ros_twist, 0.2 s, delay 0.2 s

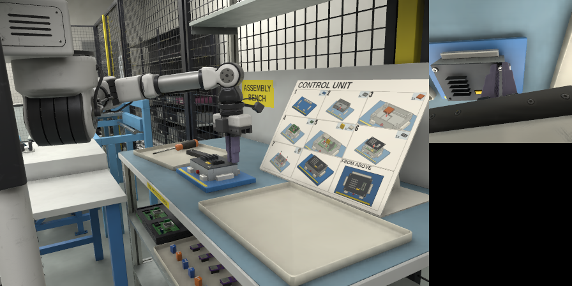R 675 13 918, 1 0 -100, -10 -100 0, 7. Base. Camera 48 -628 1145, 64 74 -20, 75 -66 -5

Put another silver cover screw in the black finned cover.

twist: {linear: {x: 0.000, y: 0.000, z: 0.000}, angular: {x: 0.01, y: 0.01, z: -0.82}}
gripper: {position: 0.022}
cmd_vel: {linear: {x: 0.000, y: 0.000}, angular: {z: 0.00}}
